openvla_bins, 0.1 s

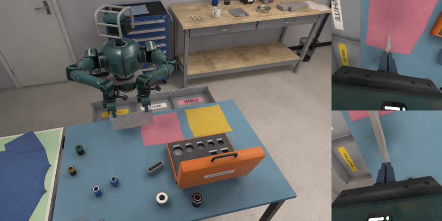R -299 27 1296, 2 73 69, 20 67 -71, 2. L -114 -5 1321, 3 72 69, 21 67 -71, 2. Base. Camera 1857, -3 -73 -69

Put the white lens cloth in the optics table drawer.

128 128 128 128 128 128 3 128 128 128 128 128 128 3 128 142 128
